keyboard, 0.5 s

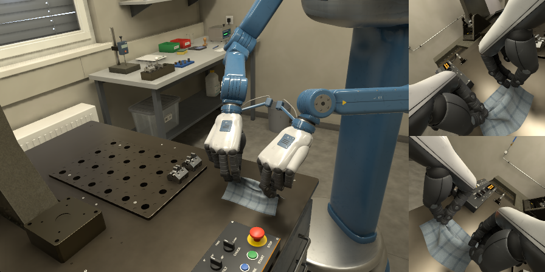R 57 569 831, 6 100 -3, -38 0 -92, 0, tips 25 64 172, 34 81 177, 8 75 175, -15 61 79, -31 59 72. L 157 569 750, -6 100 4, 77 2 64, 0, tips 23 -61 176, 37 -66 177, 10 -73 178, -14 -61 79, -31 -60 72. Camera 612, -3 45 89, 100 7 0

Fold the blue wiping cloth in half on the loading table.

R> r4 L> r5
